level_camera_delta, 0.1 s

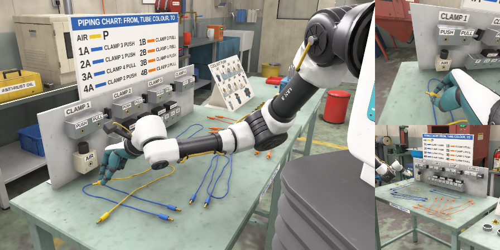R -241 463 712, -43 86 -27, -52 1 85, 0, tips 17 35 124, 16 56 125, 7 44 65, -10 43 57, -21 41 52. Base. Camera 528, 0 38 92, 100 -1 0

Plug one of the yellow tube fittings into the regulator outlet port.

R500499509501518500499t500506498i500495498m500500500r500500501l501500500 B500500500
